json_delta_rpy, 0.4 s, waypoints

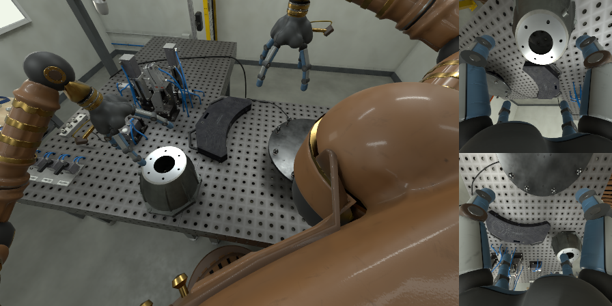R 493 -576 494, 0 0 -100, 0 100 0, 195, tips 0 -110 179, 109 0 179, 0 109 179, -109 0 179. L 620 -35 372, -7 -34 -94, 41 85 -34, 195, tips 0 110 179, 110 0 179, 0 -110 179, -110 0 179. Camera 96 -46 845, 48 -34 -81, -58 -81 0

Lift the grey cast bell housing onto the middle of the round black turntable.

{"right": {"position": {"x": 0.2, "y": -0.6, "z": 0.7}, "rotation": {"roll": -0.1, "pitch": 0.0, "yaw": 0.0}}, "left": {"position": {"x": 15.2, "y": 38.5, "z": -15.0}, "rotation": {"roll": -0.8, "pitch": 3.9, "yaw": -1.0}, "index": {"index_x": 0.1, "index_y": 0.0, "index_z": 0.0}}}
